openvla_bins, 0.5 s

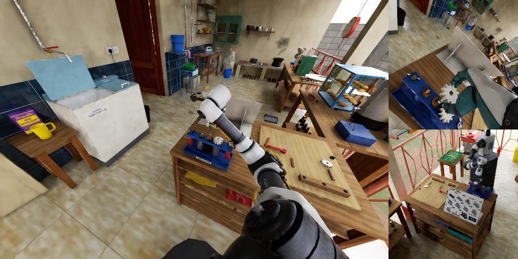R 95 -35 693, -4 79 62, 24 -59 77, 46, tips 15 15 124, 23 75 125, 7 76 125, -11 43 56, -22 42 51. Base. Head -40 36. Camera 1432, 3 -79 -62

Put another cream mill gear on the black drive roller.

127 148 134 128 131 132 82 128 128 128 128 128 128 128 128 128 128 128 128 128 128 128 128 128 128 128 128
